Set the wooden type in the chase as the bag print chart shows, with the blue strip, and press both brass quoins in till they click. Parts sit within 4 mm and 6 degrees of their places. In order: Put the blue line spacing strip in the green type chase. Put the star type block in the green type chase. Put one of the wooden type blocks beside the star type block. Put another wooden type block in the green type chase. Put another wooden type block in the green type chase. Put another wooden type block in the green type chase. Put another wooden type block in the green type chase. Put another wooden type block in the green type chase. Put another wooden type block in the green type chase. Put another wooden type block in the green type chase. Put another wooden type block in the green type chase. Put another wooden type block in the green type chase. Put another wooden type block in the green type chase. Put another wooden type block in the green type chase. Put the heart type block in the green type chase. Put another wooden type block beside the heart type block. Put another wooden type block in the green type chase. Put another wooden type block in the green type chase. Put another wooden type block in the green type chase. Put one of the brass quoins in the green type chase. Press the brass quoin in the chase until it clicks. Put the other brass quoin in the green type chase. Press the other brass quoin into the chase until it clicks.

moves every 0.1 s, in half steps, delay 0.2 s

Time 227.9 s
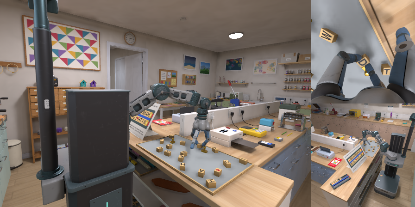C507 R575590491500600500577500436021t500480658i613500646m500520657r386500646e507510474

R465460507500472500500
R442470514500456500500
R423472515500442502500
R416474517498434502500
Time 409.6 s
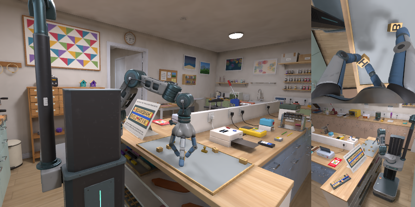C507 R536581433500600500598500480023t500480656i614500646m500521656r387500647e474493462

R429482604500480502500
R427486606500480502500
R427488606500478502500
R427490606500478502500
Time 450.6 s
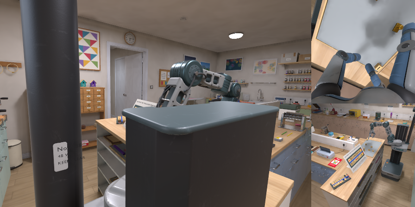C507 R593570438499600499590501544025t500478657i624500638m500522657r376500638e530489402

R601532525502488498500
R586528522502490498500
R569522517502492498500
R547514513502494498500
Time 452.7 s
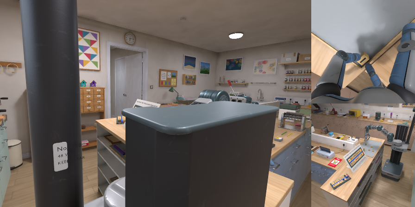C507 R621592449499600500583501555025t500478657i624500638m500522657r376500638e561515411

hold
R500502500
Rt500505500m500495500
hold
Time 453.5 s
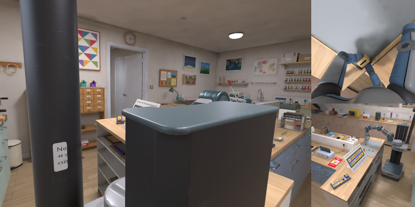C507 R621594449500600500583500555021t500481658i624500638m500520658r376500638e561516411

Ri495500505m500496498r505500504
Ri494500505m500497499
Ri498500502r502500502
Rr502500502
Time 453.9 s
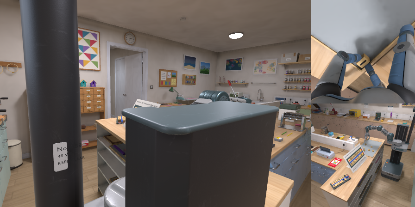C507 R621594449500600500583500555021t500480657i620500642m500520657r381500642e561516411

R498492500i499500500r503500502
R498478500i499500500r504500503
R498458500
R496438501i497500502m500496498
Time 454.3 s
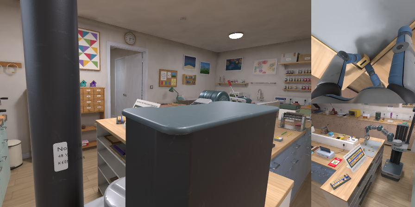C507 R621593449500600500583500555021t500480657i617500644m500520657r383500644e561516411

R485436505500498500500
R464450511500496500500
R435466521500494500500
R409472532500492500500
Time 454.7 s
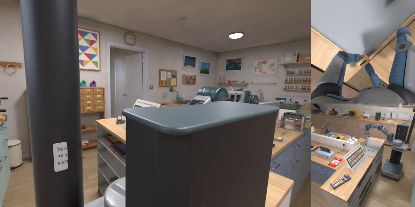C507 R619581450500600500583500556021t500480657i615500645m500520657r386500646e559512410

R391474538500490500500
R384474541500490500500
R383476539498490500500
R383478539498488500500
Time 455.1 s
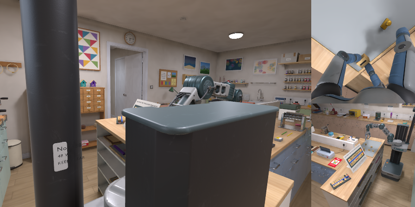C507 R600576457501600501579499561021t500480657i614500646m500520657r386500646e545501412

R383478539498488502500
R383478538500488502500
R383478536500488500500
R383478536498488500500
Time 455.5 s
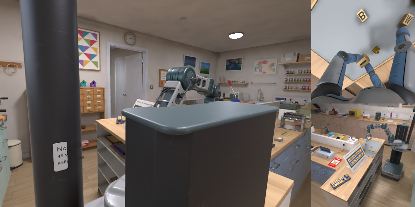C507 R575571465501600500574499567021t500480657i614500646m500520657r386500646e527493414

R381478536498488502500
R382478534500486502500
R382476532500486500500
R384476531500486500500
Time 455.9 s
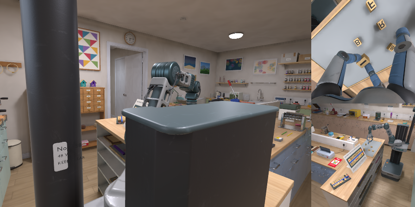C507 R550566473500600500568499574021t500480657i614500646m500520657r386500646e512489414

R394480529498486502500
R411482524498488502500
R434488517500490500500
R457492511
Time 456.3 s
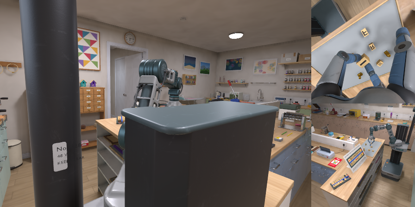C507 R527562479500600500560500580021t500480657i614500646m500520657r386500646e499486413

R476496505500498502500
hold
hold
hold
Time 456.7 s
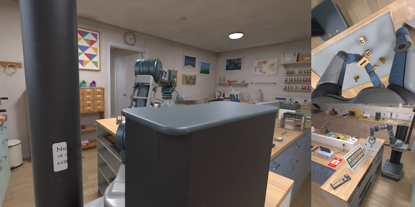C507 R518560481500600500557500582021t500480657i614500646m500520657r386500646e494486413

hold
hold
R502500500
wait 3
B501500500
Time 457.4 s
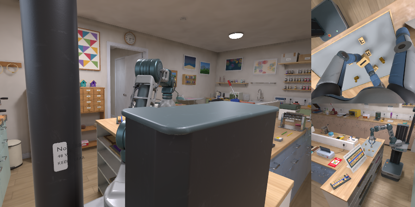C507 R519560481500600500557500582021t500480657i614500646m500520657r386500646e495486413

B506500500
B513500500
B519500500
B526500500
B532500500
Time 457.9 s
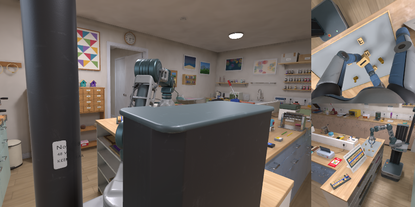C507 R517560483500600500557500582021t500480657i614500646m500520657r386500646e493486416

B538500500
B544500499
B550500499
B554500500
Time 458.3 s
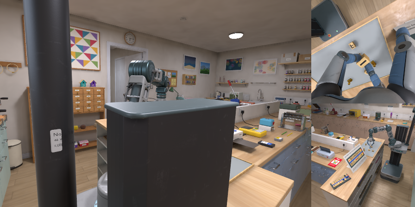C507 R509560494500600500557500582021t500480657i614500646m500520657r386500646e485486427

B558500500
B562500500
B565500499
B567500499
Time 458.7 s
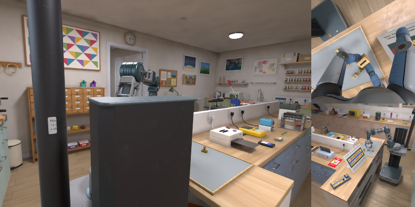C507 R495560513500600500557500582021t500480657i614500646m500520657r386500646e471486446

B569500500
B570500500
B571500500
B571500499
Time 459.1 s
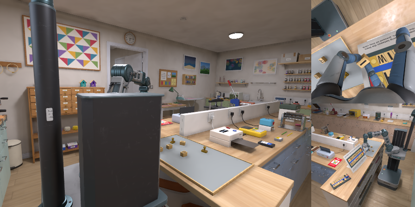C507 R478560537500600500557500582021t500480657i614500646m500520657r386500646e453486470

B571500499
B569500500
B567500500
B564500500
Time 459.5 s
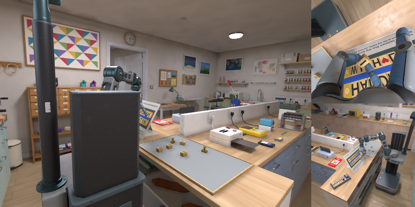C507 R459560563500600500557500582021t500480657i614500646m500520657r386500646e435486495

B561500499
B558500499
B554500500
B548500500
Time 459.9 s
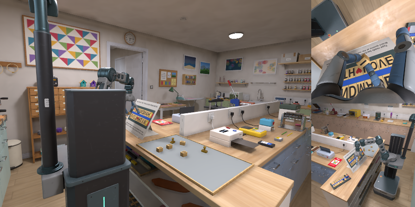C507 R442560586500600500557500582021t500480657i614500646m500520657r386500646e418486518

B543500500
B538500500
B532500500
B525500500
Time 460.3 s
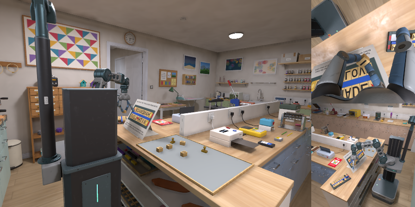C507 R429560603500600500558500582021t500480657i614500646m500520657r386500646e405486536

B518500500
B512500500
hold
hold
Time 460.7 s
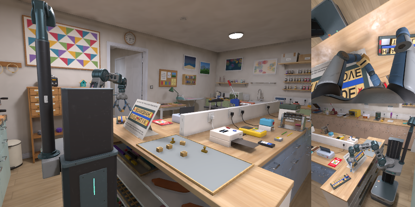C507 R422560613500600500558500582021t500480657i614500646m500520657r386500646e398486545

hold
hold
hold
hold
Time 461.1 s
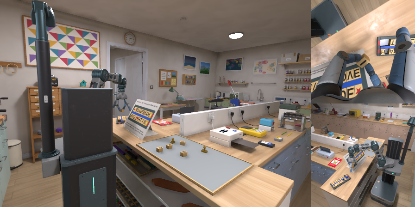C507 R422560614500600500558500582021t500480657i614500646m500520657r386500646e397486546

R491502506500494500500
R476504515500488500500
R456508527500476500500
R438514539500464500500
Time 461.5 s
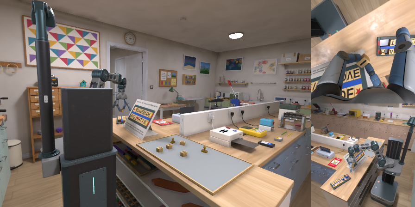C507 R421561614500600500556500583021t500480657i614500646m500520657r386500646e397486547

R426520549500454500500
R423526556500448500500
R443532552502448500500
R472542546502454500500
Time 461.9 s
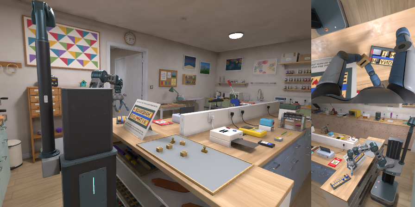C507 R409563622500600500535500594021t500480657i614500646m500520657r386500646e394489552

R506556542502456500500
R529568541500458500500
R537566533500466502500
R536556526502474502500
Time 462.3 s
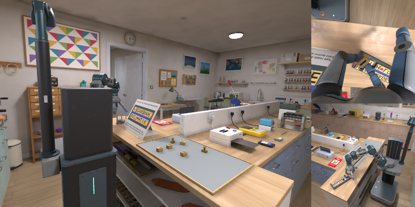C507 R402572632500600500500500600021t500480657i614500646m500520657r386500646e393495562

R528538517502482500500
R516522511502488500500
R507510505
hold
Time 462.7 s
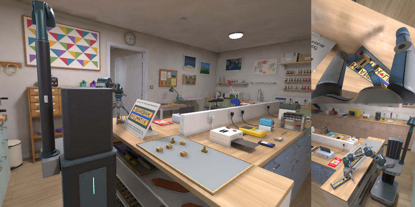C507 R410584638500600500479500598021t500480657i614500646m500520657r386500646e398502569

hold
R500500500
hold
hold
hold
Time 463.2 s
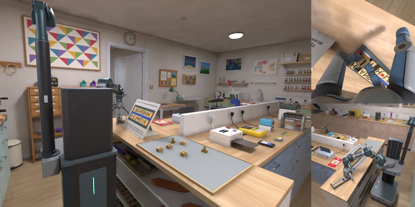C507 R410585639500600500477499597021t500480657i614500646m500520657r386500646e399502569

hold
hold
R498500500
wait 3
R496510501501500494500
R494522499502500487500
R494524499504500487500
R498520498502500489500
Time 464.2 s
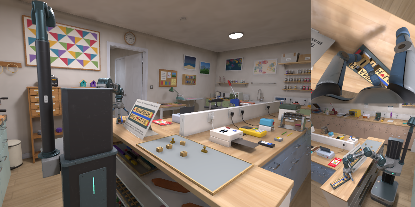C507 R410586639501600501477500597021t500480657i614500646m500520657r386500646e398502570

R504512499
R504508501
R504508501
R504510501500500502500
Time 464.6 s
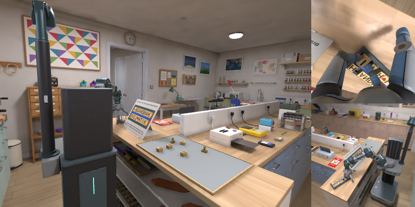C507 R410590639508600502477500597021t500480657i614500646m500520657r386500646e394502570

R503512504499500506500
R503512505498500511500
R500510512498500511500
R497506517498500509500
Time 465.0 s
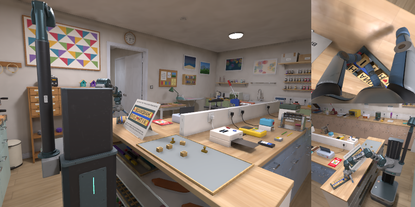C507 R411593639506600501477500597021t500480657i614500646m500520657r386500646e395503571

R496502519
R496502519
R497502515500500502500
R498502509
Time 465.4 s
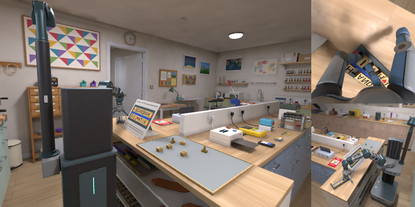C507 R410594642501600500477500597021t500480657i614500646m500520657r386500646e398508574

hold
hold
hold
hold
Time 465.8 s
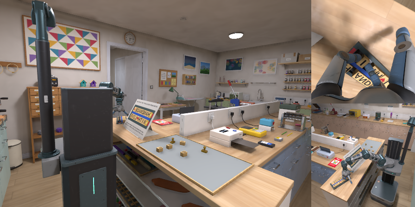C507 R410594644500600500477500597021t500480657i614500646m500520657r386500646e399510576

Rt500501500m500498500
Rt500501500m500501500
Rt500498500m500502500
Rt500497500m500503500
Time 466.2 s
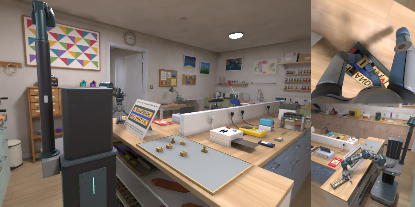C507 R410594644500600500477500597021t500480657i614500646m500520657r386500646e399510576

hold
hold
hold
hold
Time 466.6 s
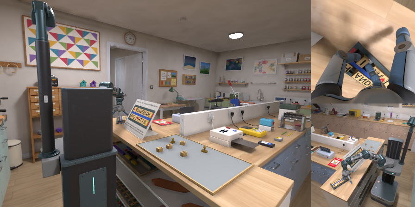C507 R410594644500600500477500597026t500477657i614500646m500522657r386500646e399510576

R500484502
R500466500
R497442495i504500497r496500497
R491426487500502500500t500501500i510500492m500499500r490500492
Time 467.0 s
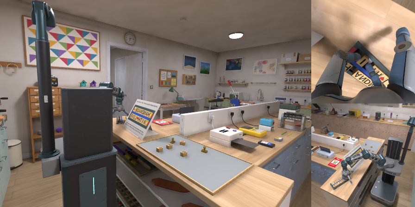C507 R410592645500600500477500597027t500477657i614500646m500523657r386500646e399510575

R479420465500508500500i508500493r492500494
R470422441500514500500i507500495r494500495
R468422421500526500500r497500498
R474424411498538500500
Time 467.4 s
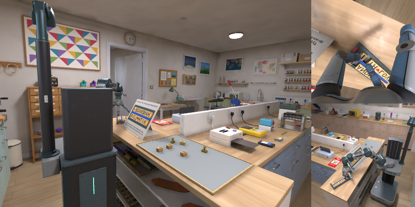C507 R407577639500600501481499598026t500478657i622500640m500522657r378500640e397503570

R494434407498550500500
R512446408498562500500
R526458413496568501500
R533466420496570501500
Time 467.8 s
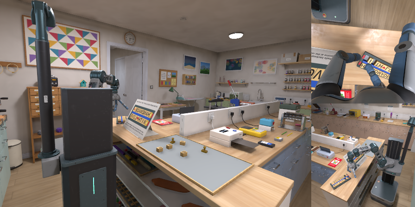C507 R403562621500600502511498599025t500478657i624500638m500522657r376500638e391488552

R536474426498572500500
R540476427498572500500
R543480430498570500500
R546482434498570500500
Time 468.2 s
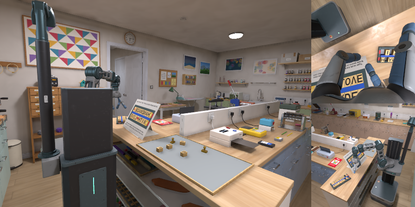C507 R410555605500600501559499581025t500478657i624500638m500522657r376500638e389482537

R546484436498570500500
R546484434498570500500
R546486436498570500500
R547486438498570500500
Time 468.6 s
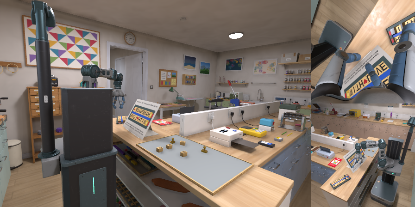C507 R420552590500600501591500541025t500478657i624500638m500522657r376500638e387481527

R549488437498570500500
R549490437498570500500
R548492435498570500500
R550490435500568498500
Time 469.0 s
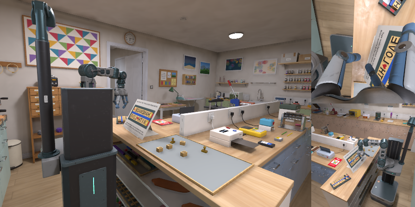C507 R430549577500600501600500491025t500478657i624500638m500522657r376500638e385480520

R552492435500568498500
R554492434498570500500
R556494434498570500500
R560496433500570500500
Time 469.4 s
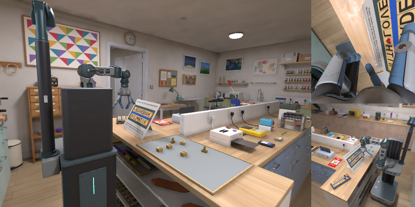C507 R440547563500600501582500443025t500478657i624500638m500522657r376500638e384481518

R563498428500570500500
R568502423498568500500
R576506420498566500500
R586510418498566498500
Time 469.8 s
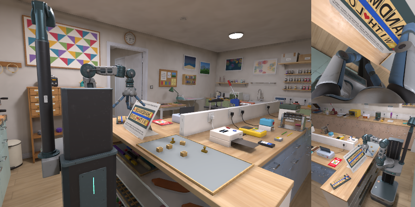C507 R453546548500600501543501410025t500478657i624500638m500522657r376500638e387481518

R594516420500558498500
R599520425500548498500
R605526432500538500500
R608532440500532498500
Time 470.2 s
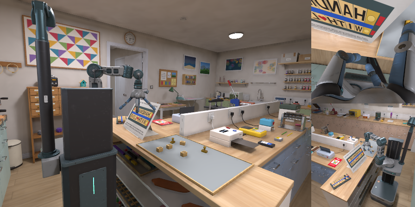C507 R472549531500600501499501400025t500478657i624500638m500522657r376500638e398480520

R612538447500526498500
R611540455500522498500
R613544463500518498500
R617548471500514498500
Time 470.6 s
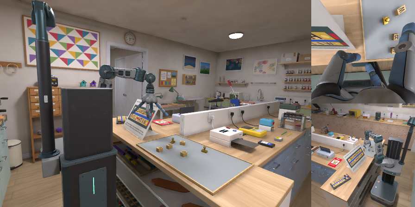C507 R495556518499600500476500403025t500478657i624500638m500522657r376500638e420482518

R618550477500512498500
R617552483500512498500
R616554487500512498500
R612552490499510496500
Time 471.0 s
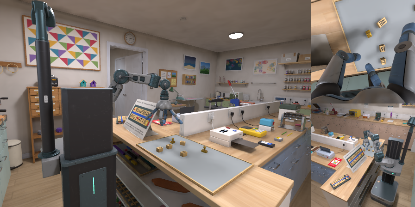C507 R519566511499600500465500406025t500478657i624500638m500522657r376500638e445489514

R598546491501508496500
R578538495501506496500
R555526499
R533516504502500498500
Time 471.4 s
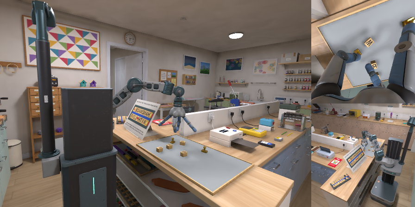C507 R541576508499600500457499410025t500478657i624500638m500522657r376500638e468502509

R515506503
R504502501500500498500
hold
hold
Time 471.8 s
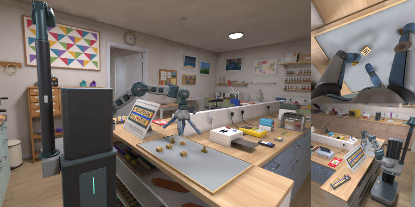C507 R547579508500600500456500410025t500478657i624500638m500522657r376500638e475508507

hold
hold
R505512497
R511526494
R515540491
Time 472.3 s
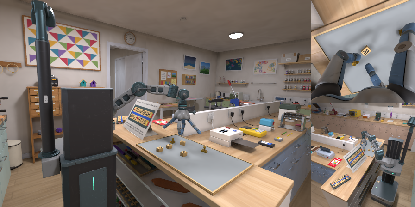C507 R547579508500600500456500410025t500478657i624500638m500522657r376500638e475508507

R513546493
R509546496
R505540497
R502530498
